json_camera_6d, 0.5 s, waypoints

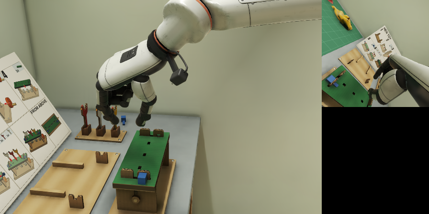R -76 26 783, 1 72 70, -99 -6 8, 20, tips 21 38 176, 22 96 178, 9 62 105, -14 57 94, -30 55 84. Base. Camera 534, -1 -91 -41
{"arm": {"position": [-0.076, 0.026, 0.783], "rotation": [-0.104, 0.693, -0.713, -0.994, -0.062, 0.085], "gripper": 0.020, "thumb": [0.021, 0.038, 0.176], "index": [0.022, 0.096, 0.178], "middle": [0.009, 0.062, 0.105], "ring": [-0.014, 0.057, 0.094], "little": [-0.030, 0.055, 0.084]}, "base": [0.000, 0.000, 0.000]}

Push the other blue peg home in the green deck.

{"arm": {"position": [-0.100, -0.047, 0.970], "rotation": [0.007, 0.663, -0.749, -1.000, -0.018, -0.025], "gripper": 0.020, "thumb": [0.021, 0.037, 0.176], "index": [0.022, 0.095, 0.178], "middle": [0.008, 0.062, 0.105], "ring": [-0.014, 0.057, 0.093], "little": [-0.030, 0.056, 0.084]}, "base": [0.000, 0.000, 0.000]}
